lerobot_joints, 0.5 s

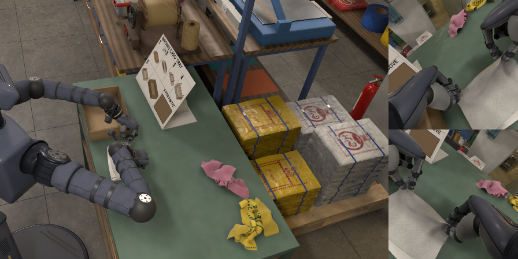R joints 55 81 -73 137 37 -73 96, 424 -309 897, 4 15 -99, 88 -47 -3, 3, tips 18 30 125, 23 48 125, 6 47 126, -10 43 56, -22 42 51. L joints 74 -1 -84 71 71 -54 20, 526 -196 896, -15 -7 -99, -57 82 3, 0, tips 16 -37 124, 24 -49 125, 6 -46 123, -10 -43 56, -22 -42 51. Torso joints 678. Base. Camera -463 -956 2270, 64 29 -72, 51 -85 11
{"right_j1.pos": 54.7, "right_j2.pos": 80.6, "right_j3.pos": -73.3, "right_j4.pos": 136.8, "right_j5.pos": 37.0, "right_j6.pos": -73.3, "right_j7.pos": 95.9, "right_grip.pos": 3, "right_thumb_x.pos": 17.6, "right_thumb_y.pos": 30.0, "right_thumb_z.pos": 124.9, "right_index_x.pos": 23.5, "right_index_y.pos": 48.1, "right_index_z.pos": 124.9, "right_middle_x.pos": 5.9, "right_middle_y.pos": 47.3, "right_middle_z.pos": 125.8, "right_ring_x.pos": -9.8, "right_ring_y.pos": 42.6, "right_ring_z.pos": 55.7, "right_little_x.pos": -22.0, "right_little_y.pos": 41.8, "right_little_z.pos": 50.9, "left_j1.pos": 74.4, "left_j2.pos": -1.0, "left_j3.pos": -84.2, "left_j4.pos": 70.8, "left_j5.pos": 71.0, "left_j6.pos": -54.1, "left_j7.pos": 19.6, "left_grip.pos": 0, "left_thumb_x.pos": 16.4, "left_thumb_y.pos": -36.8, "left_thumb_z.pos": 124.2, "left_index_x.pos": 24.4, "left_index_y.pos": -49.2, "left_index_z.pos": 125.4, "left_middle_x.pos": 6.2, "left_middle_y.pos": -46.4, "left_middle_z.pos": 123.3, "left_ring_x.pos": -9.9, "left_ring_y.pos": -43.1, "left_ring_z.pos": 55.7, "left_little_x.pos": -21.8, "left_little_y.pos": -42.0, "left_little_z.pos": 50.9, "t1.pos": 678.2, "forward.pos": 0.0, "left.pos": 0.0, "turn_left.pos": 0.0}

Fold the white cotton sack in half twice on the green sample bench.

{"right_j1.pos": 59.1, "right_j2.pos": 78.9, "right_j3.pos": -69.3, "right_j4.pos": 136.6, "right_j5.pos": 46.6, "right_j6.pos": -78.2, "right_j7.pos": 92.5, "right_grip.pos": 0, "right_thumb_x.pos": 16.4, "right_thumb_y.pos": 43.1, "right_thumb_z.pos": 121.4, "right_index_x.pos": 21.5, "right_index_y.pos": 41.9, "right_index_z.pos": 122.2, "right_middle_x.pos": 5.3, "right_middle_y.pos": 41.2, "right_middle_z.pos": 122.6, "right_ring_x.pos": -10.0, "right_ring_y.pos": 41.9, "right_ring_z.pos": 56.3, "right_little_x.pos": -21.7, "right_little_y.pos": 41.8, "right_little_z.pos": 50.9, "left_j1.pos": 77.9, "left_j2.pos": -0.9, "left_j3.pos": -81.8, "left_j4.pos": 69.8, "left_j5.pos": 75.3, "left_j6.pos": -59.9, "left_j7.pos": 17.0, "left_grip.pos": 0, "left_thumb_x.pos": 16.5, "left_thumb_y.pos": -47.8, "left_thumb_z.pos": 120.2, "left_index_x.pos": 21.7, "left_index_y.pos": -41.7, "left_index_z.pos": 122.9, "left_middle_x.pos": 6.1, "left_middle_y.pos": -45.1, "left_middle_z.pos": 122.7, "left_ring_x.pos": -10.0, "left_ring_y.pos": -43.4, "left_ring_z.pos": 55.6, "left_little_x.pos": -21.5, "left_little_y.pos": -42.0, "left_little_z.pos": 50.8, "t1.pos": 678.2, "forward.pos": 0.0, "left.pos": 0.0, "turn_left.pos": 0.0}
